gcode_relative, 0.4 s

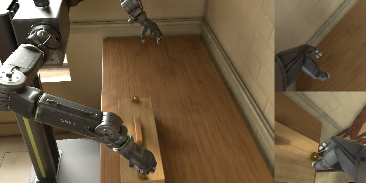R 406 -600 132, 1 1 -100, 96 -29 0, 30, tips 12 10 104, 13 69 105, 5 37 62, -8 34 56, -18 33 50. L 510 112 193, 0 0 -100, -99 12 0, 60, tips 12 -3 104, 20 -75 106, 6 -76 105, -8 -34 55, -18 -33 50. Base. Camera 349 -1167 893, 6 78 -62, 100 -7 0

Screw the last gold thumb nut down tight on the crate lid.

T1 G91 G1 X-0.1 Y-0.1 Z0.5 A0.0 B0.0 C0.0 S39.3
T1 M100 (thumb) -0.1 -8.7 1.0
T1 M100 (index) 2.4 7.0 1.0
T1 M100 (middle) -0.5 4.5 17.4
T2 G91 G1 X0.0 Y0.0 Z0.0 A0.0 B0.0 C0.0 S59.9
